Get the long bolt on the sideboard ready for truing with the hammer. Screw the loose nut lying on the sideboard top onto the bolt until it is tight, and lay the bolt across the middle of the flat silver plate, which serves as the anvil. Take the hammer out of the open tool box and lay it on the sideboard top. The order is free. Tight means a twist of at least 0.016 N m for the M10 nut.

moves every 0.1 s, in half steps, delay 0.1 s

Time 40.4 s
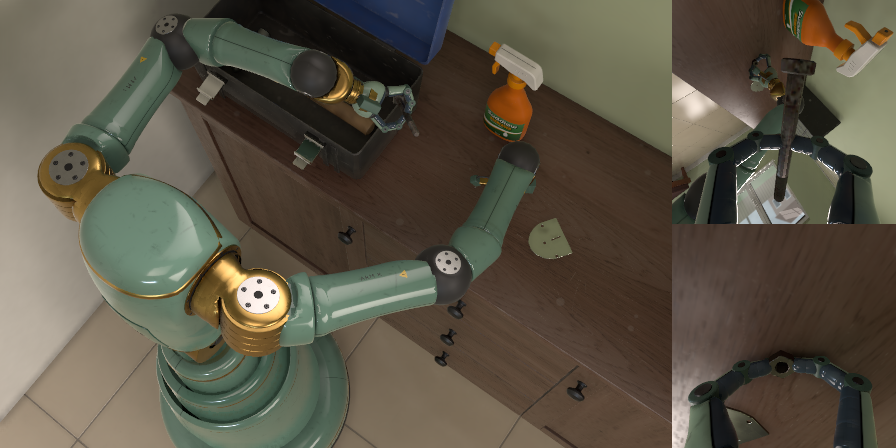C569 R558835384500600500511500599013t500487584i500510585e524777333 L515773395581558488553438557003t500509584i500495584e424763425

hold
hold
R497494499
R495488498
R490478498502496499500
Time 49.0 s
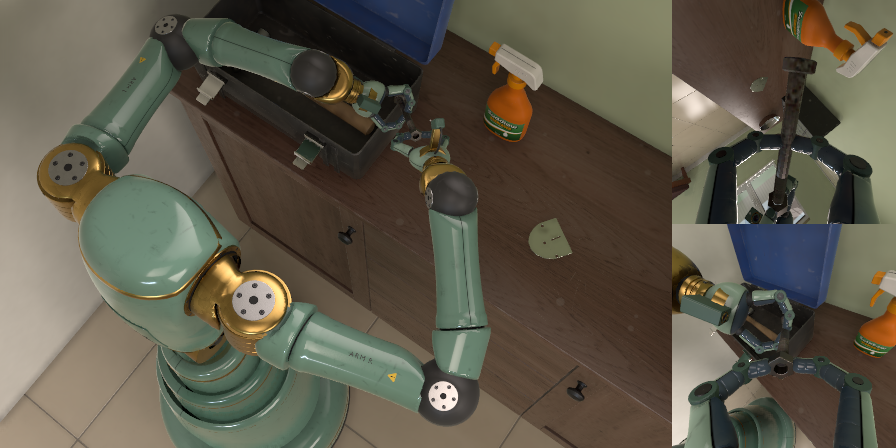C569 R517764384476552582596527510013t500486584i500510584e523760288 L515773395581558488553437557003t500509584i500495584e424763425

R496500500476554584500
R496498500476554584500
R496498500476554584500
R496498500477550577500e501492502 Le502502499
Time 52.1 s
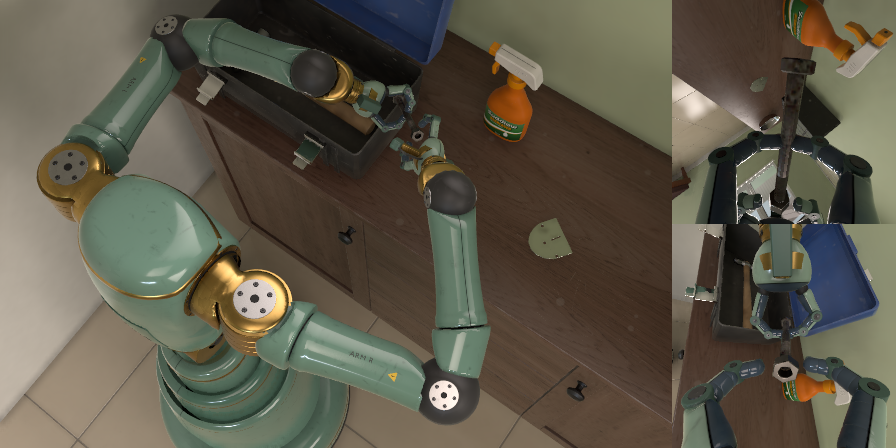C569 R517764384476552582543430557026t500481584i500518585e523760289 L515773395581558488553438557003t500509584i500495584e424763425

R497498499524444411500
R496500500524444411500
R496498500525444413500e502498504
R497498499525444413500
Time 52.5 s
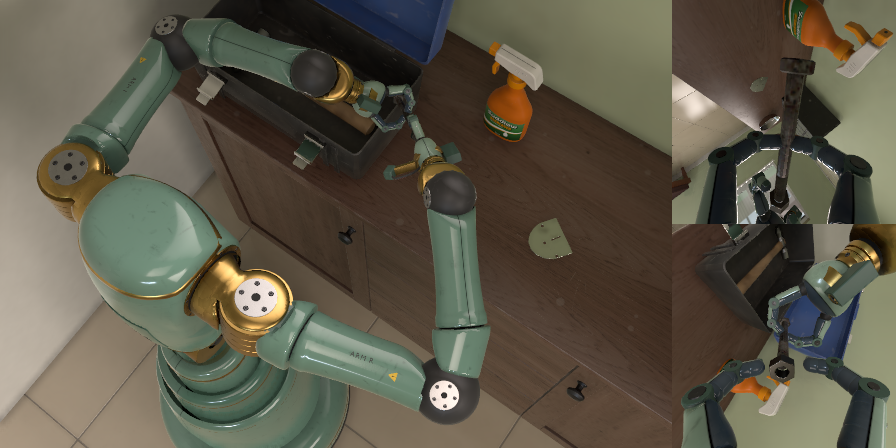C569 R517764384477553582466417544026t500481584i500518585e523761289 L515773395581558488553438557003t500509584i500495584e424763425

R497498499524444411500
R496498500524444411500
R496498500525444413500
R497498499525444413500
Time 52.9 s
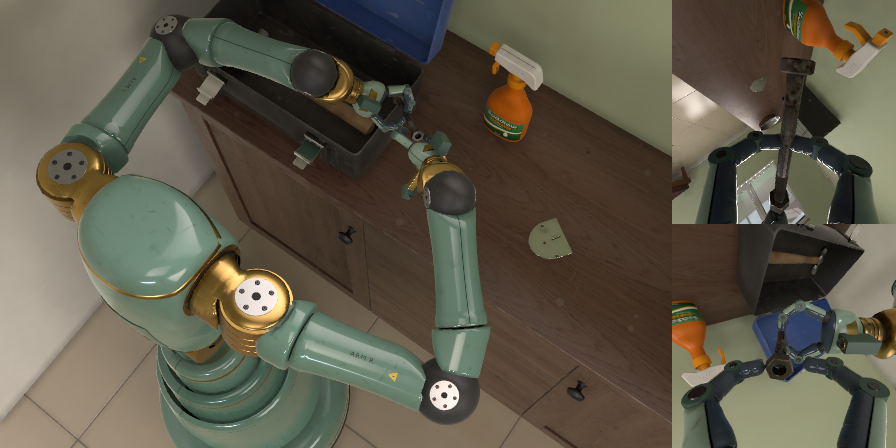C569 R516764384477552582411455503026t500481584i500518585e523761289 L515773395581558488553438557003t500509584i500495584e424763425

R497498499524444411500
R496498500524444411500
R496498500524444411500
R497498499523448418500t500505500i500495500e504498503
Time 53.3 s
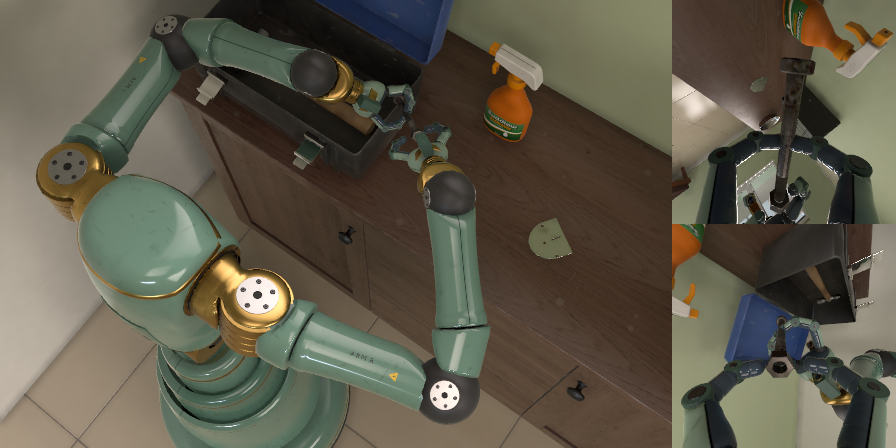C569 R516764384477553582410521461026t500481584i500518585e523761289 L515773395581558488553438557003t500509584i500495584e424763425

R497498499514468449500
Ri500495500
R496498500501498497500t500502500i500495500
R496498500498504505500t500502500i500495500
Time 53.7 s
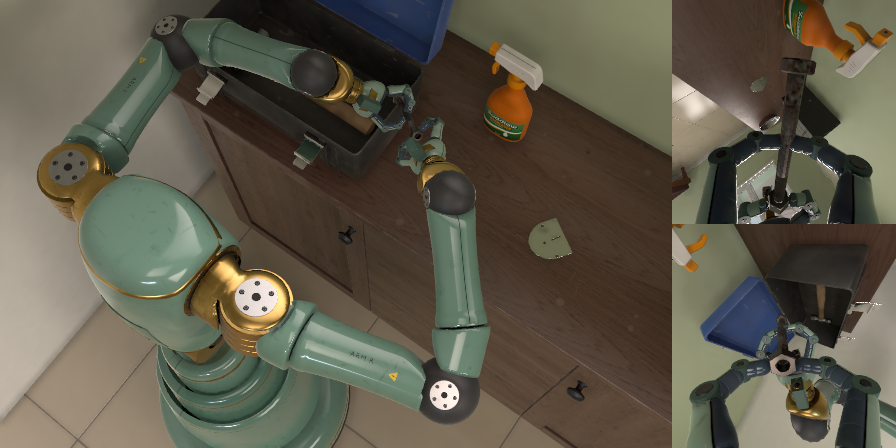C569 R517764384477553582430550448017t500486584i500514585e523761289 L515773395581558488553438557003t500509584i500495584e424763425

R497498499488524536500t500502500i500495500
R497498499480544569500t500500499i500498499
R496500500477554584500t500503497i500494496
R496500500476556586500t500506496i500490493
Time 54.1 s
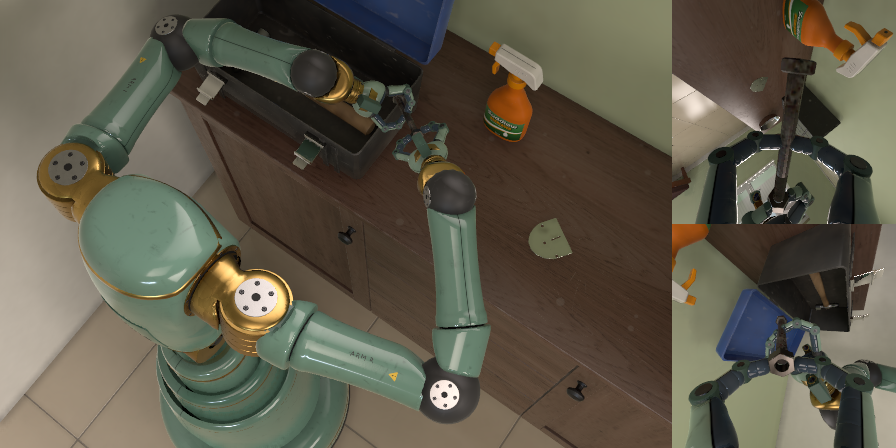C569 R517764384477553582409517463014t500486584i500511585e523761289 L515773395581558488553438557003t500509584i500495584e424763425

R497498499475556587500i500491494 Lt500487491
R497498499475556587500t500507497i500490495
R497498499475558587500
R497498499476558586500
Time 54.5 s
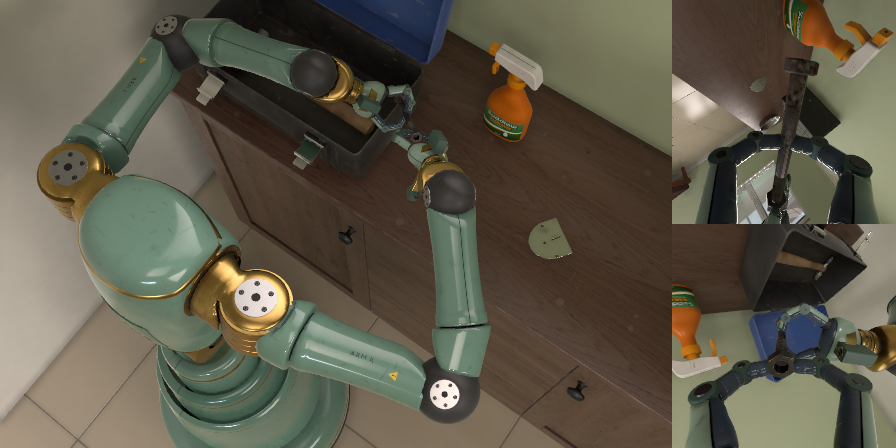C569 R516764384477553582413452507012t500487584i500510584e523761289 L515773395581558488553437557003t500509584i500495584e424763425

R496498500476556586500
R496498500476556589500
R497498499476556589500
R497498499476556586500
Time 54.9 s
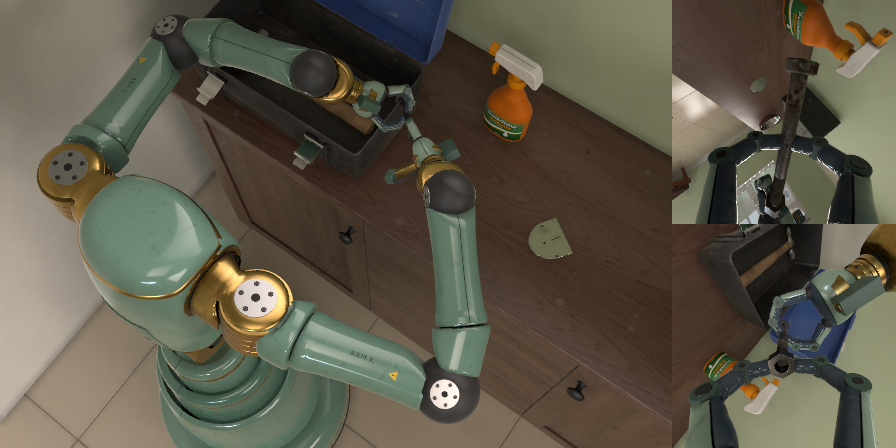C569 R516764385477553582471416546012t500487584i500510584e523761289 L515773395581558488553437557003t500509584i500495584e424763425

R497498499476556586500
R495498498475556587500e500492500 Le502502499
R496498500475556587500
R497498499475556587500
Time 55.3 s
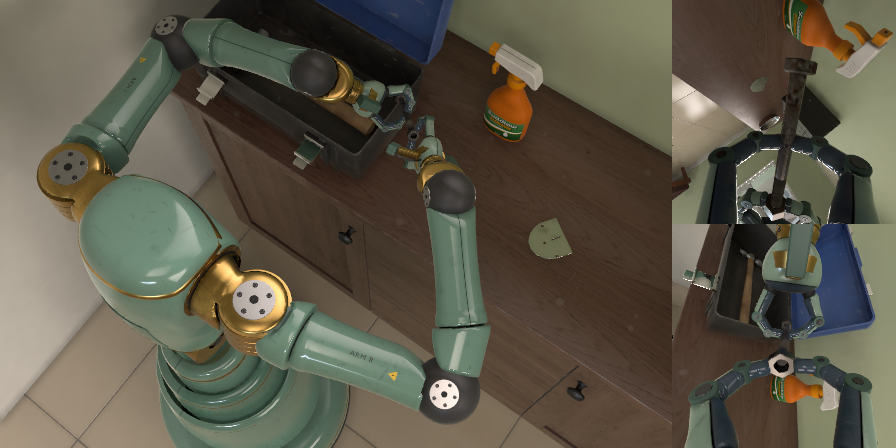C569 R516764384477553582546432557012t500487584i500510584e523760289 L515773395581558488553437557003t500509584i500495584e424763425

R497500499475556587500
R497498499476558586500
R496498500476558586500
R495498498475556587500
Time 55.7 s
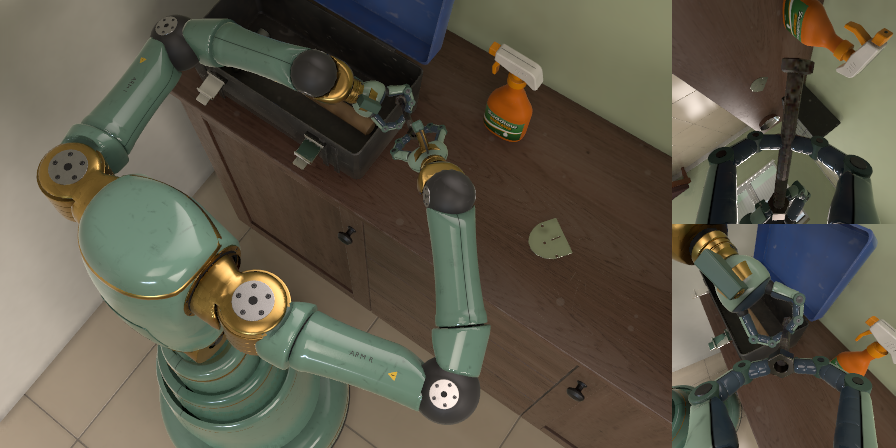C569 R517764385477553582594490533012t500487584i500510584e523760289 L515773395581558488553438557003t500509584i500495584e424763425

R497498499475556587500
R497498499476556586500
R497498499476556586500
R496498500476556589500
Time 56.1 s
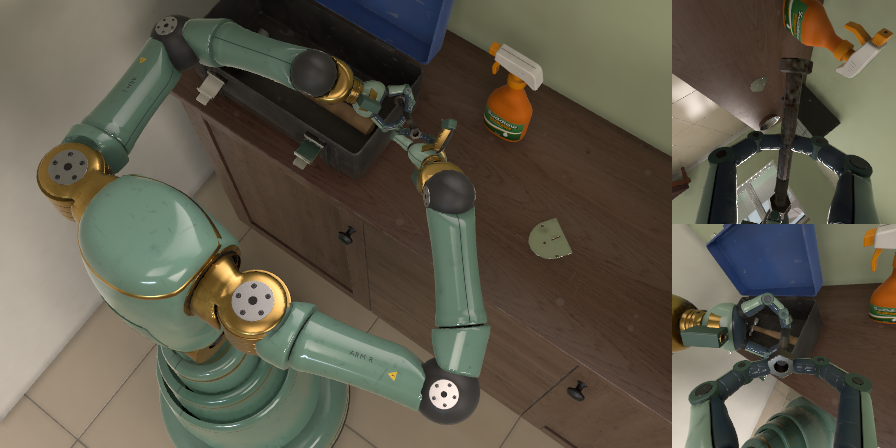C569 R516764384477553582584553489012t500487584i500510584e523760289 L515773395581558488553438557003t500509584i500495584e424763425

R496498500476556589500
R497498499477552582500t500506497i500492497
R497498499485534549500t500502499i500497499
R497498499495512518500t500499500i500501500
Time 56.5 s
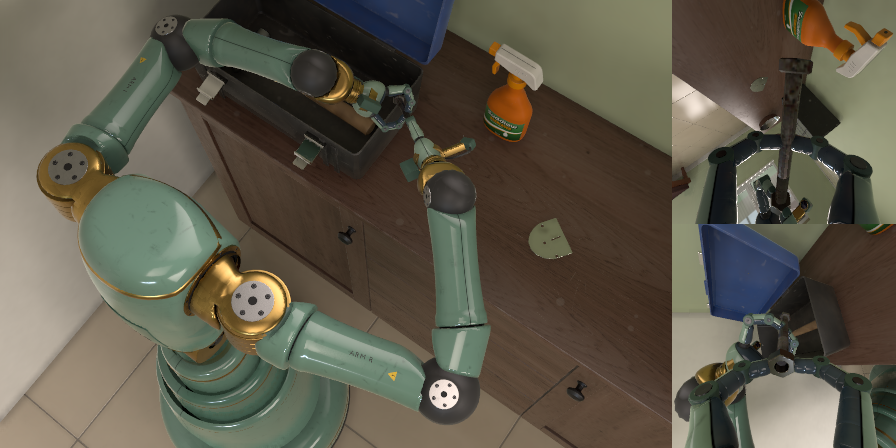C569 R516764385477553582528584454012t500487584i500510584e523760289 L515773395581558488553438557003t500509584i500495584e424763425

R496498500499502503500t500497500i500503500
Rt500495500i500504499
Rt500494500i500507500
R497498499t500497500
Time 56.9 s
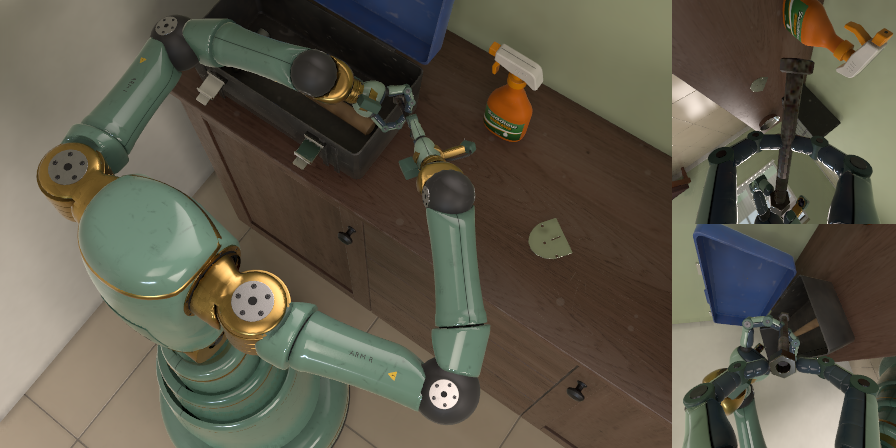C569 R516764385477553582524584452020t500483584i500514584e523760289 L515773395581558488553438557003t500509584i500495584e424763425

hold
hold
R497498499510476464500
R497498499521452426500
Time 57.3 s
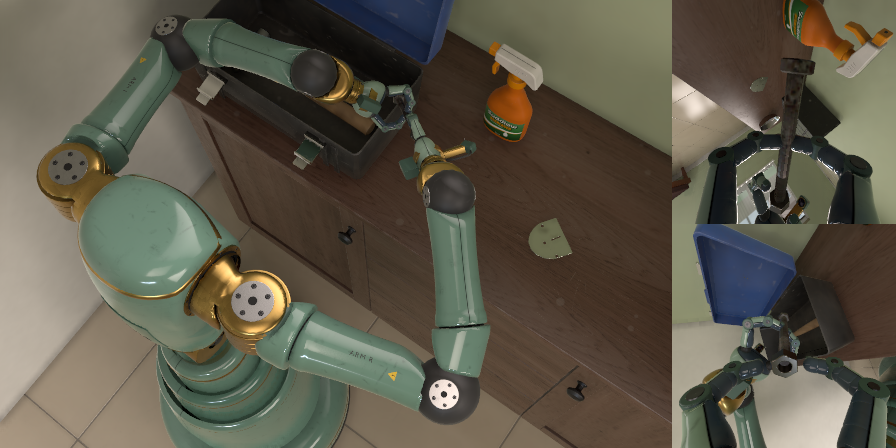C569 R516764384477553582528584454027t500481584i500519585e523760289 L515773395581558488553438557003t500509584i500495584e424763425

R496498500525444413500
R496498500525444413500
R497498499525444413500
R497498499524444411500
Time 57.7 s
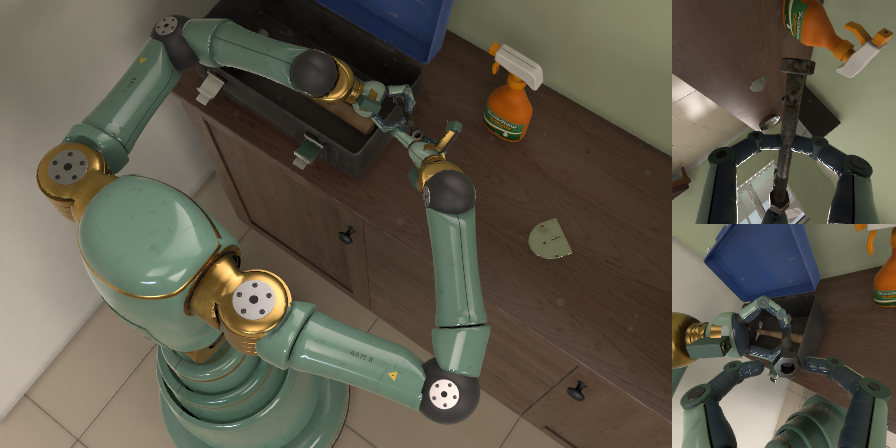C569 R516764385477553582586551492027t500481584i500519585e523760289 L515773395581558488553438557003t500509584i500495584e424763425

R497498499524444411500e501496502 Le502502499
R496498500525442413500
R496498500525442413500
R497498499524444411500
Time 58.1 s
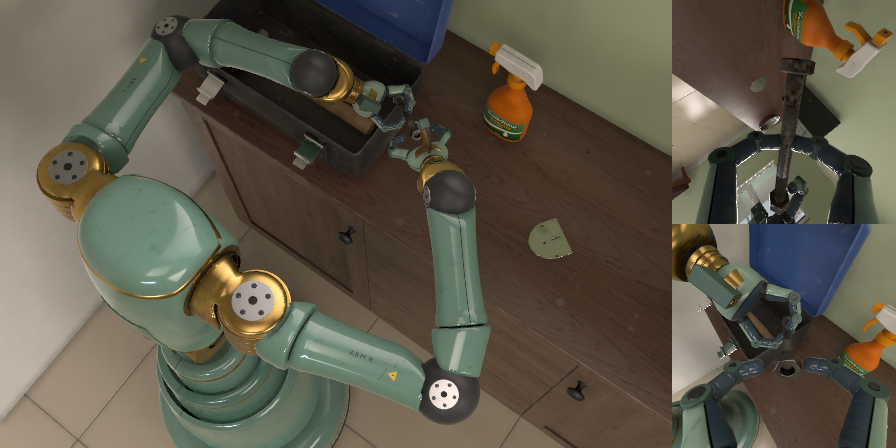C569 R516764385476553582592486536027t500481584i500519585e523760289 L515773395581558488553438557003t500509584i500495584e424763425

R497498499524444411500
R497498499525444413500
R497498499525442413500
R496498500524442411500
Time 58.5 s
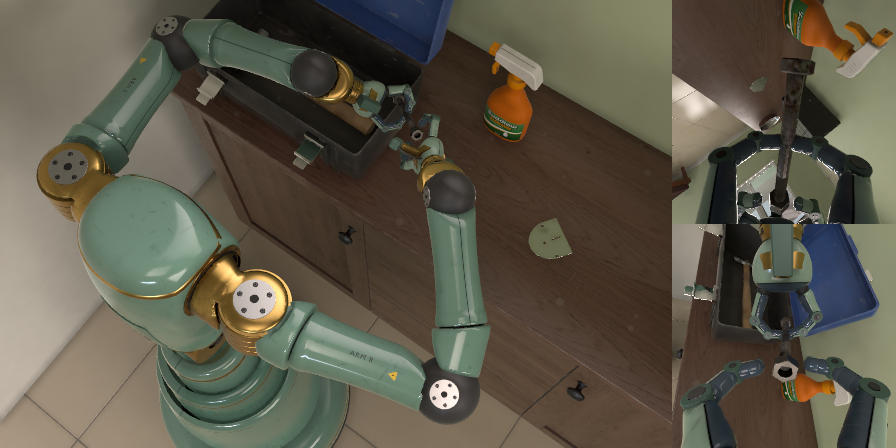C569 R517764384477552582542429557027t500481584i500519585e523760289 L515773395581558488553438557003t500509584i500495584e424763425

R496498500524444411500
R497498499525444413500
R497498499525444413500
R496498500527444412500
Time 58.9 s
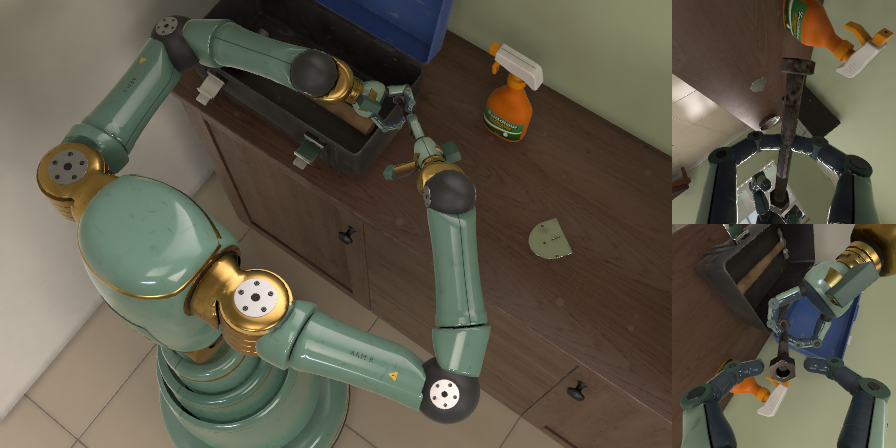C569 R517764384477553582465417543027t500481584i500519585e523761289 L515773395581558488553438557003t500509584i500495584e424763425

R496500500524442411500
R497498499524444411500e502496504
R497498499525444413500
R497498499527444412500
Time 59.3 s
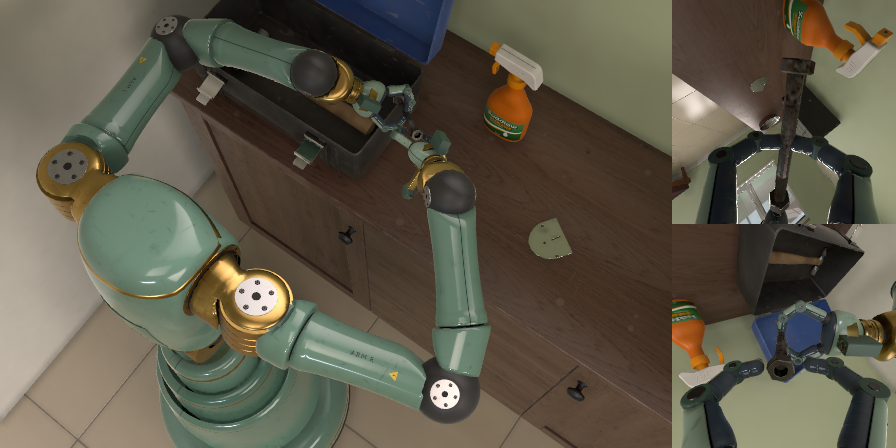C569 R516764385477552582410456502027t500481584i500519585e523761289 L515773395581558488553438557003t500509584i500495584e424763425

R497500499524444411500
R497498499524444411500
R496498500524444411500
R496498500523448418500t500506500i500495500
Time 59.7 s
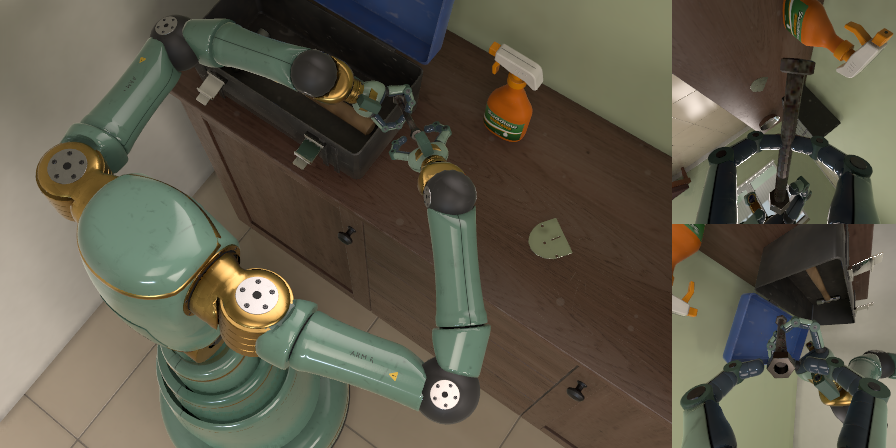C569 R517764385477552582411523460027t500481584i500519585e523761289 L515773395581558488553438557003t500509584i500495584e424763425

R496498500516466448500
R497498499i500495500
Ri500495500
R497498499498504505500t500501500i500495500
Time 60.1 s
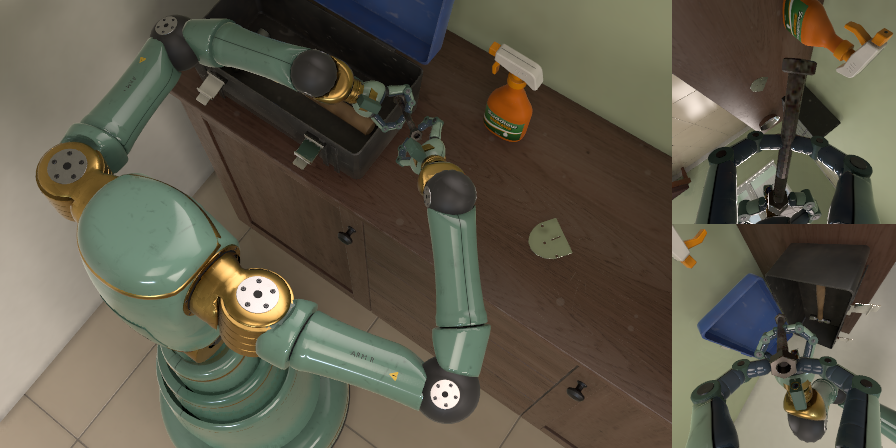C569 R516764385476552582432551447017t500486585i500514585e523761289 L515773395581558488553438557003t500509584i500495584e424763425

R497498499490524536500t500498500i500495500
R496498500480544569500t500500499i500498499
R496498500476554584500t500503498i500495497
R497498499475556587500t500507496i500492495
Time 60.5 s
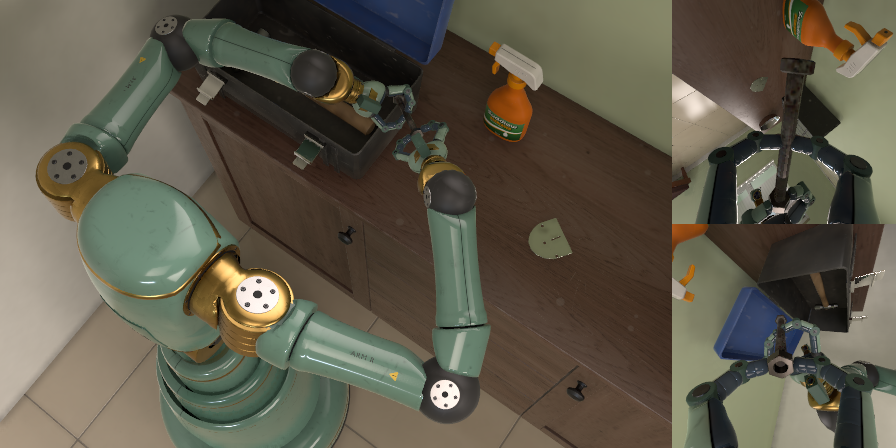C569 R516764385476552582410519462015t500485584i500511585e523761289 L515773395581558488553438557003t500509584i500495584e424763425

R497498499475556587500t500507496i500492495
R497498499475556587500t500508497i500490495
R496498500475556587500
R496498500475556587500
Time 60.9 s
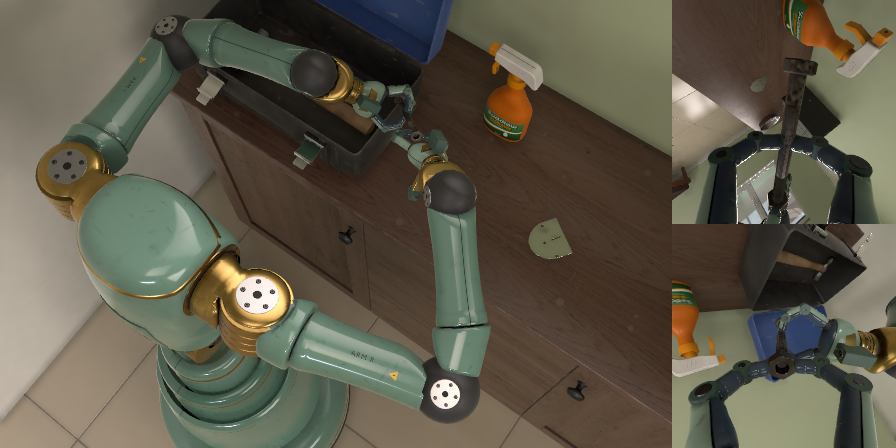C569 R516764385476552582412453505012t500487584i500510584e523761289 L515773395581558488553437557003t500509584i500495584e424763425

R497498499475556587500i500489494
R497498499475556587500
R497498499475556587500
R496498500475556587500e500494500 Le503500501
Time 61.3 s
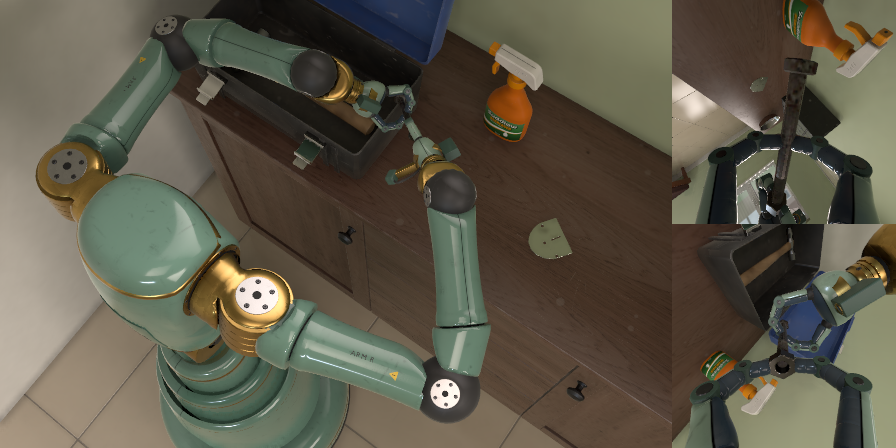C569 R516764385476553582468416545012t500487584i500510584e523761289 L515773395581558488553437557003t500509584i500495584e424763425

R496500500475556587500
R497498499475556587500
R497498499475556587500
R497498499475556587500
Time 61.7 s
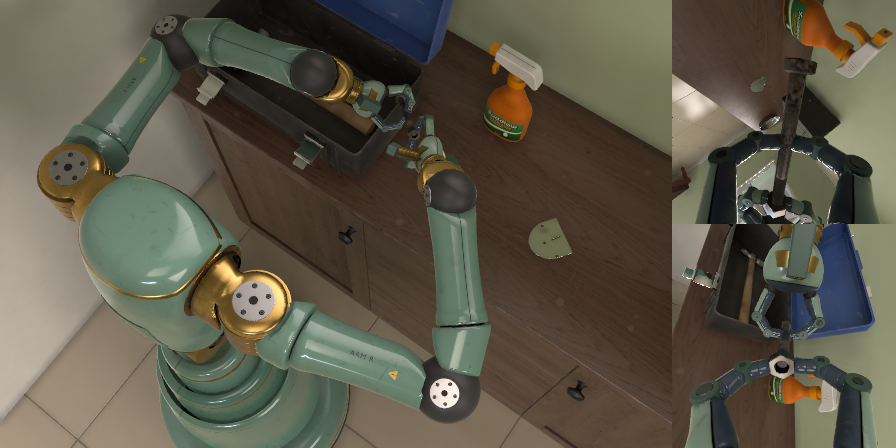C569 R516764385476553582544431557012t500487585i500510584e523760289 L515773395581558488553437557003t500509584i500495584e424763425

R496498500475556587500
R496498500475556587500
R495500498475556587500
R496500497475556587500
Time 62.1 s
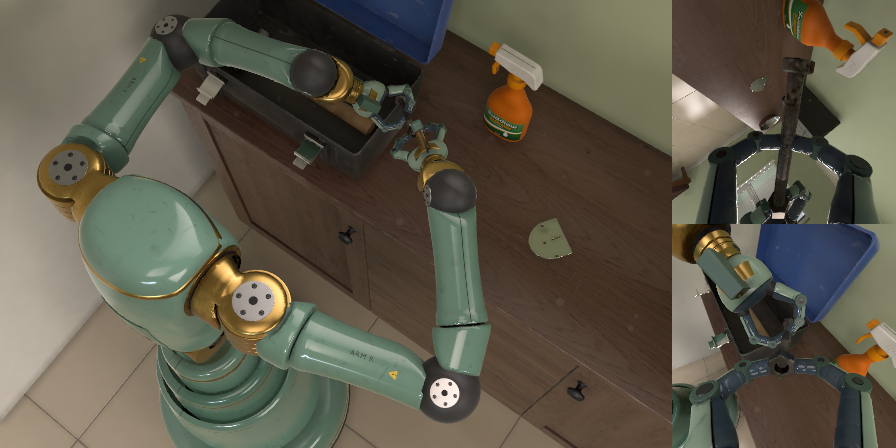C569 R516764385476553582593488535012t500487585i500510584e523760289 L515773395581558488553438557003t500509584i500495584e424763425

R497498499475556587500
R498496501475558587500
R496498500475556587500t500507495i500490496
R496498500475556587500
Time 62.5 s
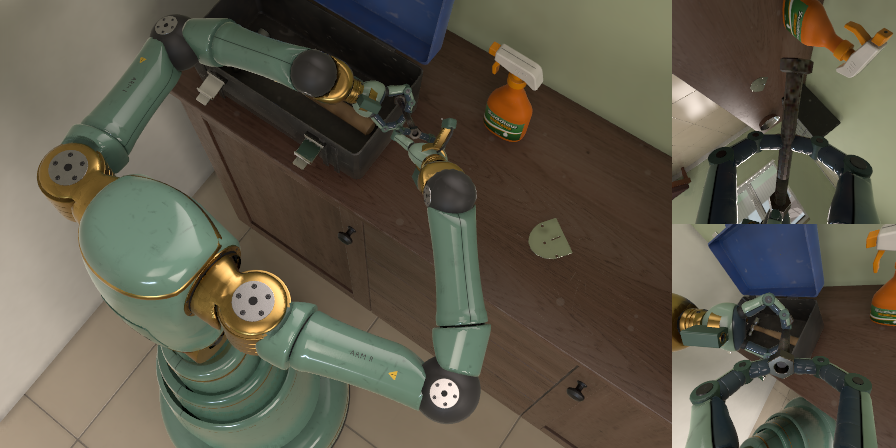C569 R516764385476552582584553491012t500487585i500510584e523760289 L515773395581558488553438557003t500509584i500495584e424763425

R497498499475556587500
R497498499477552582500t500506496i500492496
R497498499486534551500t500502499i500497499
R496498500495512518500t500499500i500501500
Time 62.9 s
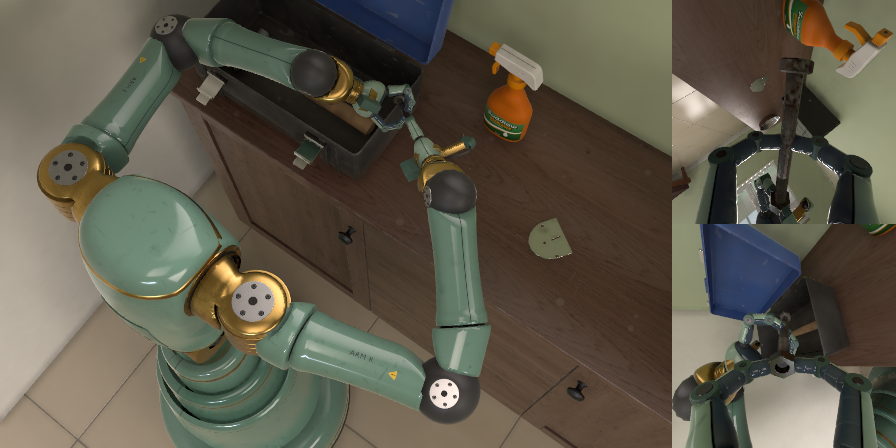C569 R516764385476552582530584455012t500487584i500510585e523760289 L515773395581558488553438557003t500509584i500495584e424763425

Rt500497500i500503500
Rt500495500i500504499
R497498499t500493500i500507500
Rt500497500
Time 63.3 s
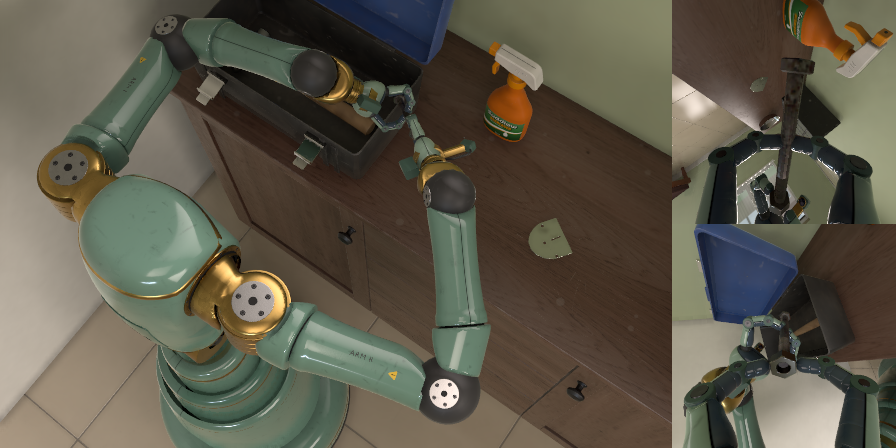C569 R516764385476552582526585454020t500483585i500514584e523760289 L515773395581558488553438557003t500509584i500495584e424763425

hold
Ri500501500
R497498499501496493500
R497498499511478462500
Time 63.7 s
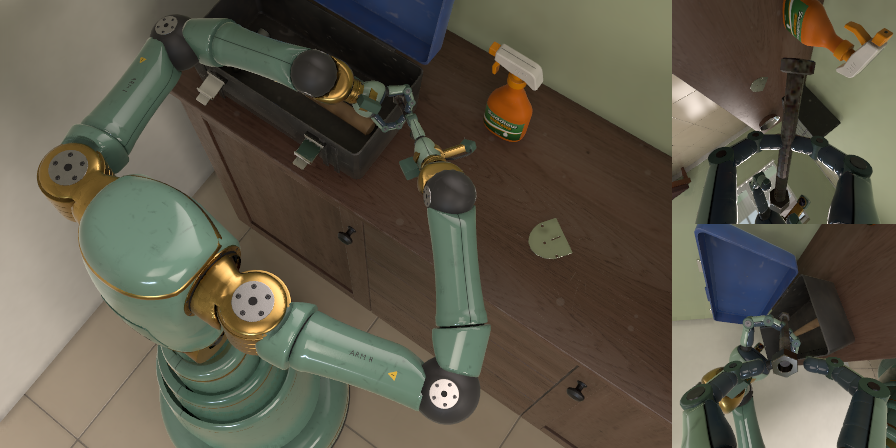C569 R516764385476552582527585454027t500481585i500519585e523760289 L515773395581558488553438557003t500509584i500495584e424763425

R496498500520456431500
R496498500524446416500e501496502
R497498499525444413500
R497498499525444413500
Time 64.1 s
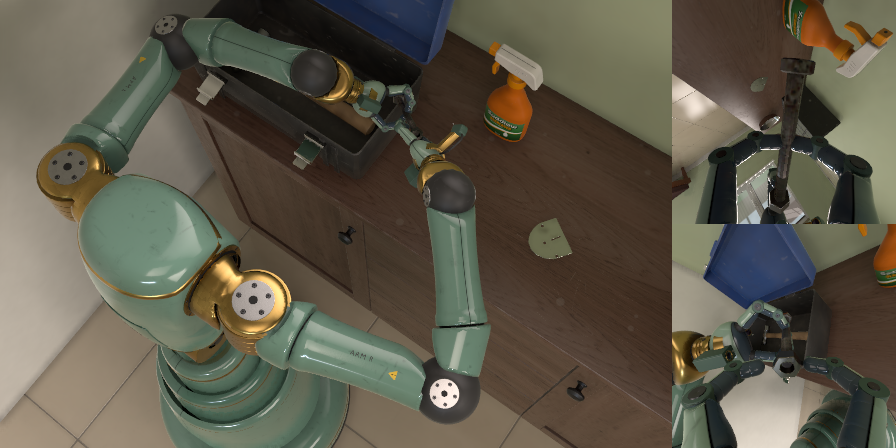C569 R516764385476552582576562482026t500481585i500518585e523760289 L515773395581558488553437557003t500509584i500495584e424763425

R497500499524444411500
R497498499524444411500
R496498500525444413500
R496498500525444413500 Lt500486490i500521478
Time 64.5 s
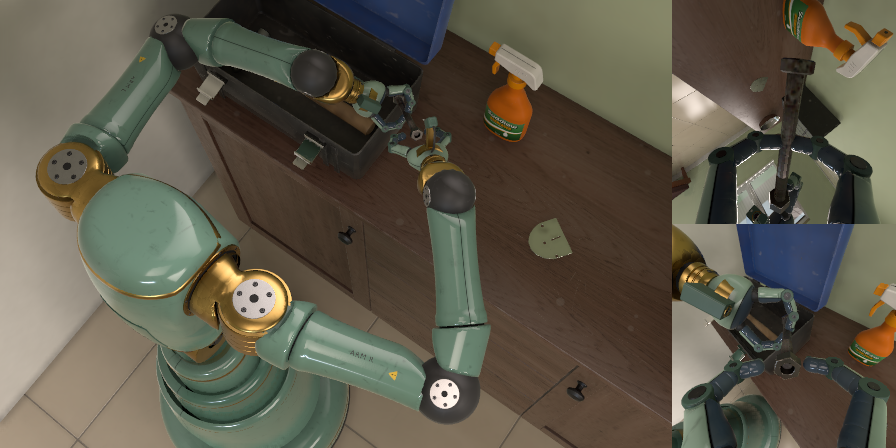C569 R516764385477553582596501527026t500481585i500518585e523760289 L515773395581558488553438557003t500509584i500495584e424763425

R496498500524444411500
R497498499524444411500
R497498499525444413500
R497498499525444413500
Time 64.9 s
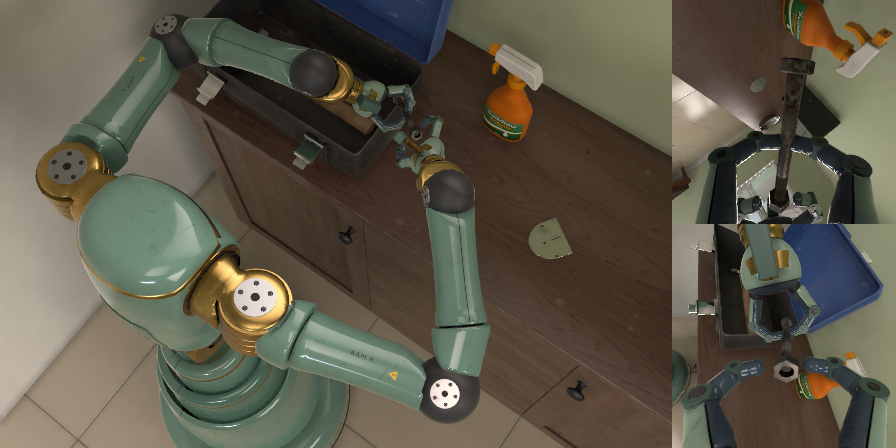C569 R516764385477553582557439555026t500481585i500518585e523760289 L515773395581558488553438557003t500509584i500495584e424762425

R497498499524444411500
R496498500524444411500
R496498500524442411500
R497498499524442411500e504498503
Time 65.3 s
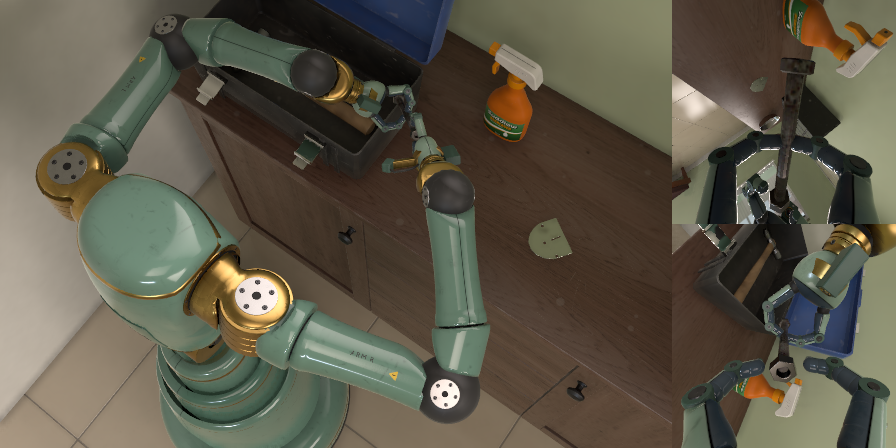C569 R516764385477553582482415550026t500481585i500518585e523761289 L515773395581558488553438557003t500509584i500495584e424762425

R497498499525444413500
R497498499525444413500
R497498499524444411500
R496498500524444411500
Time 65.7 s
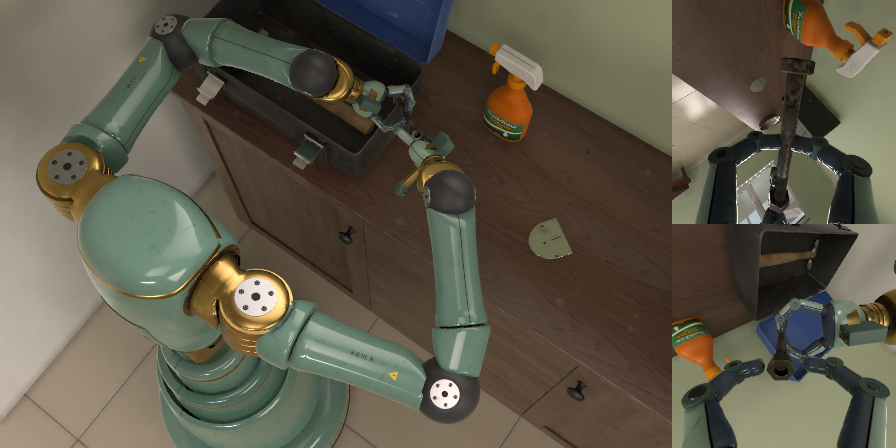C569 R516764385477553582419443513026t500481585i500518585e523761289 L515773395581558488553438557003t500509584i500495584e424763425

R496498500524444411500
R497498499525444413500
R497498499525444413500
R497500499524444411500
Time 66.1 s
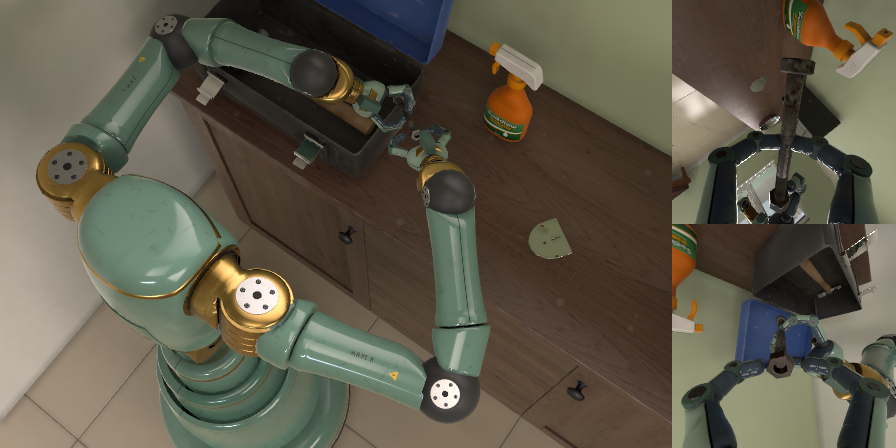C569 R516764385477552582405507469026t500481585i500518585e523761289 L515773395581558488553438557003t500509584i500495584e424763425

R496498500523448416500t500505500i500495500
R496498500514466449500
R497498499505488482500i500495500
R497498499t500502500i500495500
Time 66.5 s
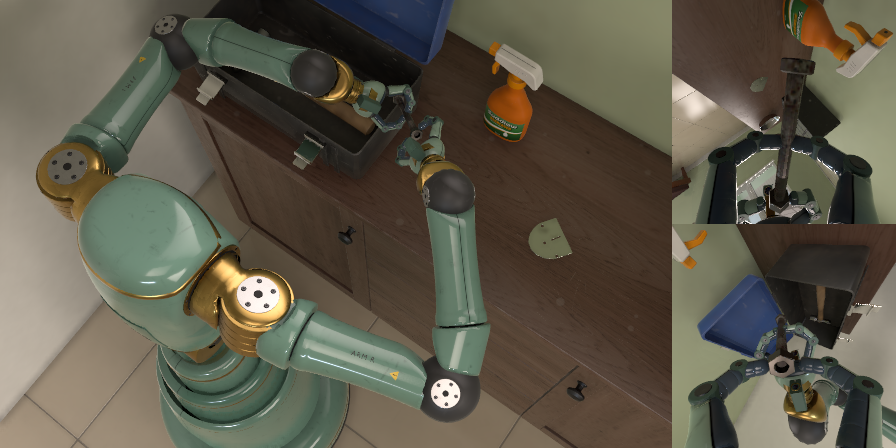C569 R516764385477553582433552447018t500485585i500515585e524762290 L515773395581558488553438557003t500509584i500495584e424763425

R496498500498504505500t500502500i500495500e503494501
R496498500491524537500t500503500i500495500
R497498499482546570500t500500499i500498499
R497500499476554584500t500502497i500494496
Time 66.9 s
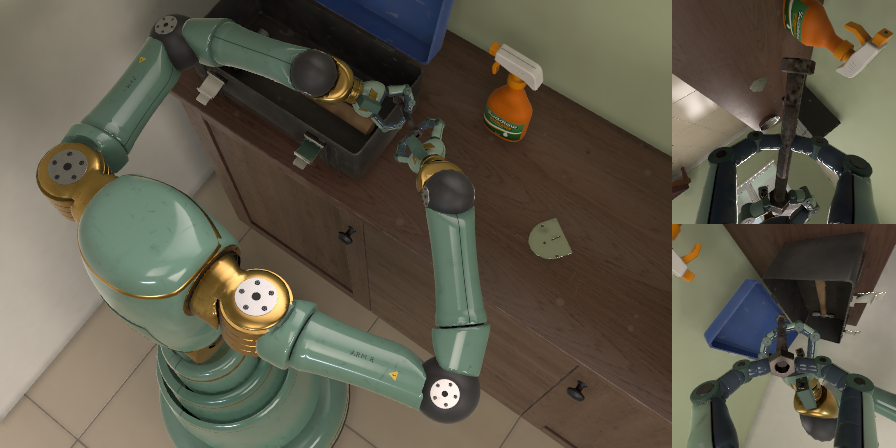C569 R516764385477552582418536454014t500486585i500511585e523761289 L515773395581558488553438557003t500509584i500495584e424763425

R497498499475556587500t500505496i500490494
R497498499475556587500t500506496i500491494
R496498500475556587500t500508497i500490495
R496498500476556589500
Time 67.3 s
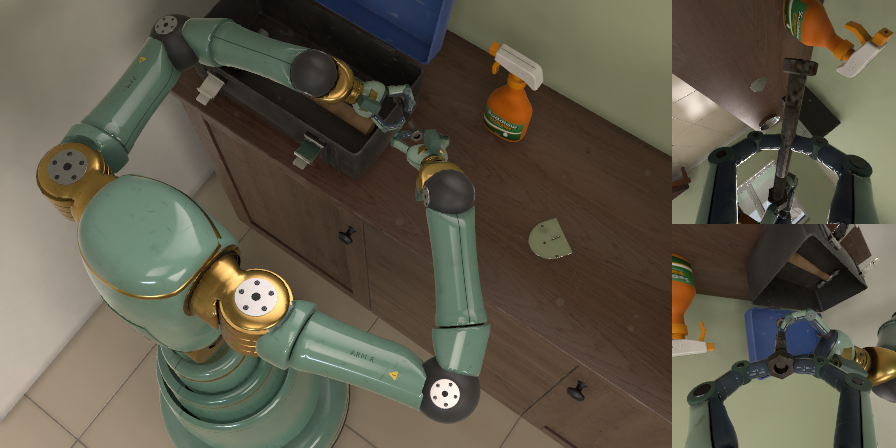C569 R516765385477553582405469493012t500486584i500510584e523761289 L515773395581558488553437557003t500509584i500495584e424763425

R497498499476556589500
R497498499475556587500
R497498499475556587500
R496498500475556587500
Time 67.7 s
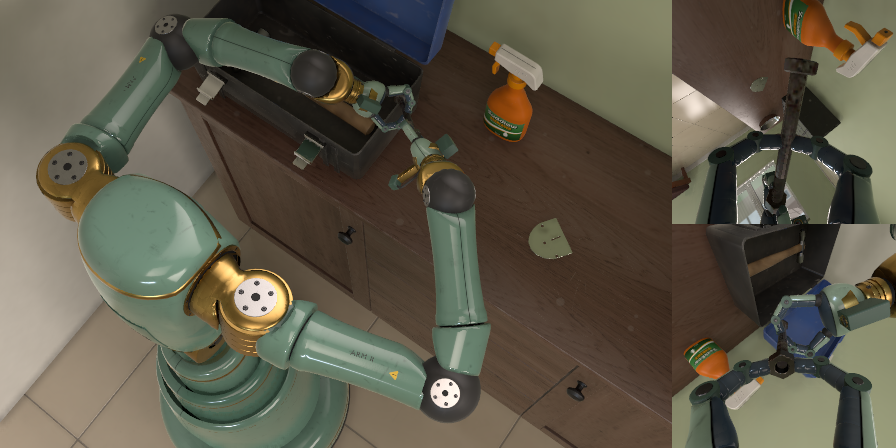C569 R516764385477553582450421537012t500487584i500510584e524761289 L515773395581558488553437557003t500509584i500495584e424763425

R497498499475558587500
R497498499475558587500
R496498500477556588500
R496498500477556588500
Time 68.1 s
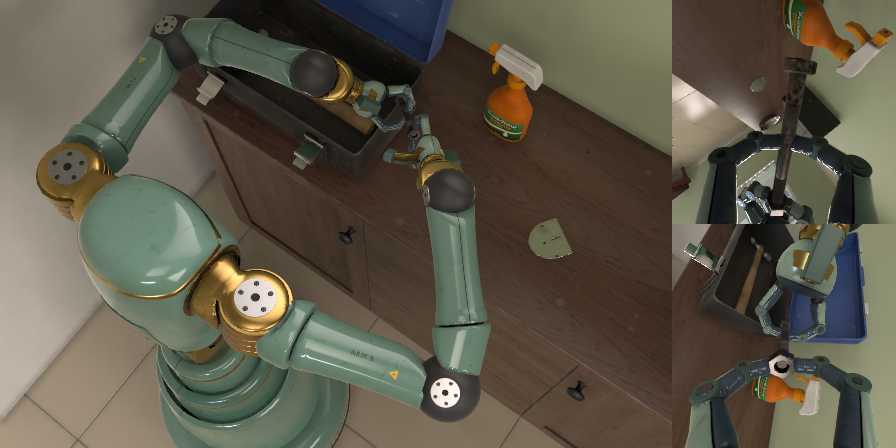C569 R516764385477553582526423558012t500487584i500510584e524761290 L515773395581558488553437557003t500509584i500495584e424763425

R496500497475556587500
R497500499475556587500
R496498500475558587500
R496498500475558587500e501492502 Le503500501
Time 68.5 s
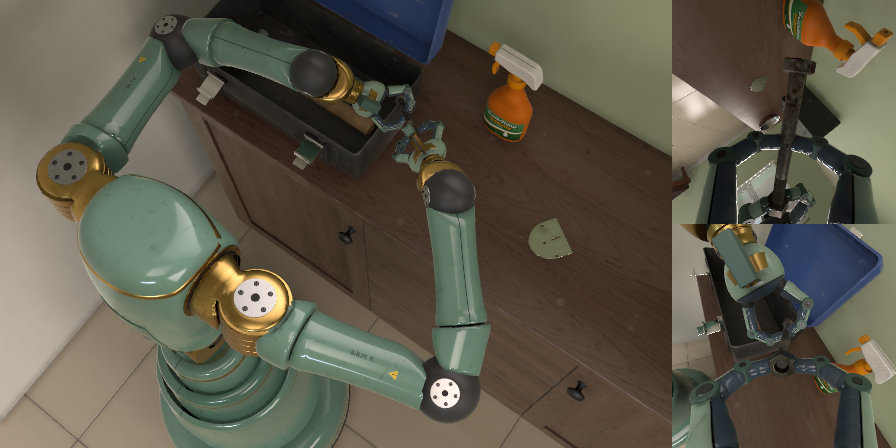C569 R516765385477553582586472543012t500487585i500510584e523761289 L515773395581558488553437557003t500509584i500495584e424763425

R497498499476556589500
R497496499477556588500
R497498499475556587500
R497498499475556587500
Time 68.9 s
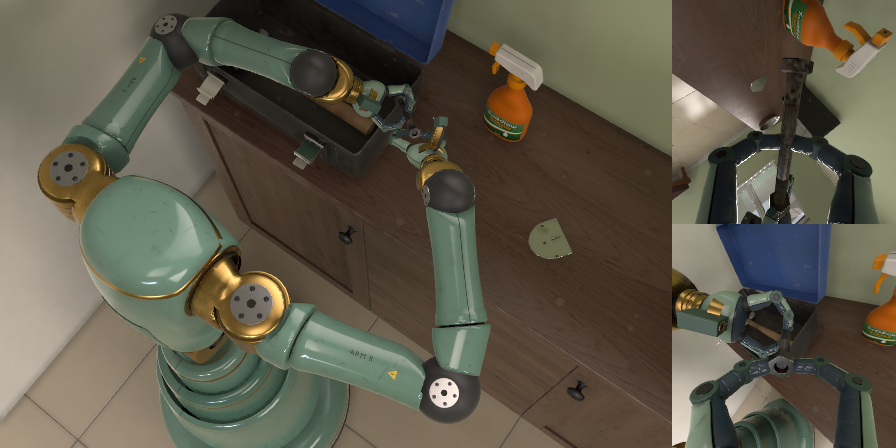C569 R516765385477552582592538502012t500487585i500510584e523760289 L515773395581558488553437557003t500509584i500495584e424763425

R496498500475558587500
R496498500475558587500
R496498500478552581500t500506496i500492496
R497498499486532551500t500502499i500497499
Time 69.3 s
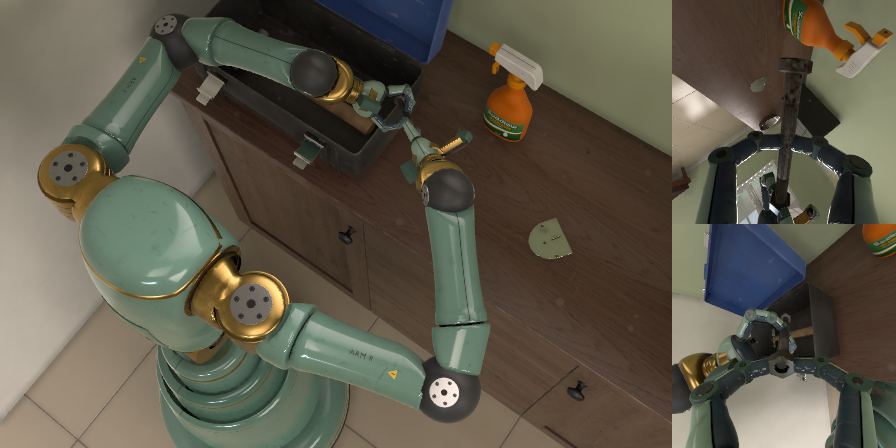C569 R516765385477553582542581459012t500487585i500510584e523759289 L515773395581558488553438557003t500509584i500495584e424763425

R497498499495512518500t500499500i500501500
Rt500497500i500503500
R497498499500500500500t500495500i500504500
Rt500493500i500507500
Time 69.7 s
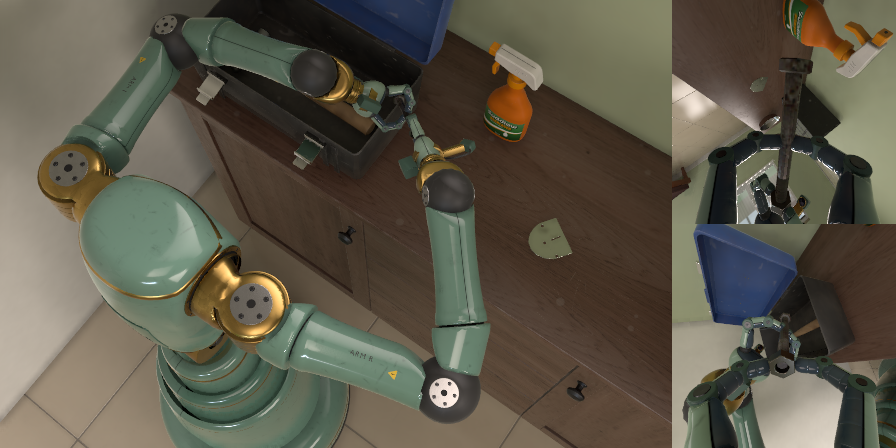C569 R516765385477553582525584453017t500485585i500512585e523759289 L515773395581558488553438557003t500509584i500495584e424763425

Rt500497500i500506500
R496498500500500500500i500504500
hold
R496498500502496495500
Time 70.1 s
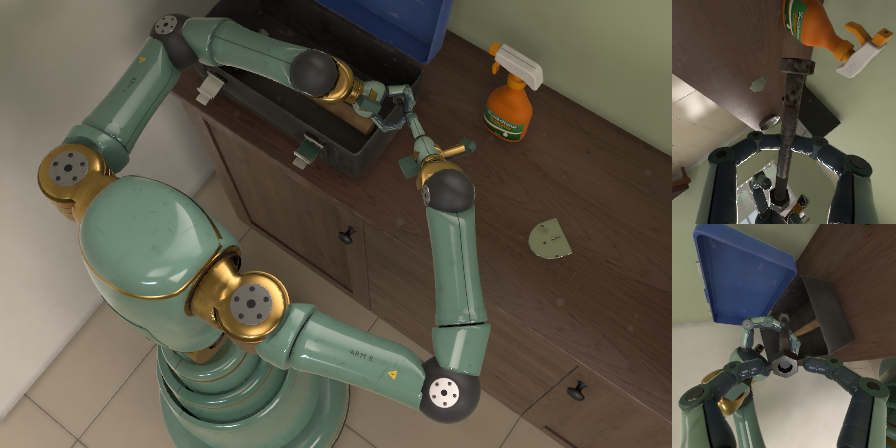C569 R516765385477553582525585453027t500481585i500518585e523759289 L515773395581558488553438557003t500509584i500495584e424763425

R497498499511476462500
R497498499520456429500
R497498499524446416500
R496498500525444413500
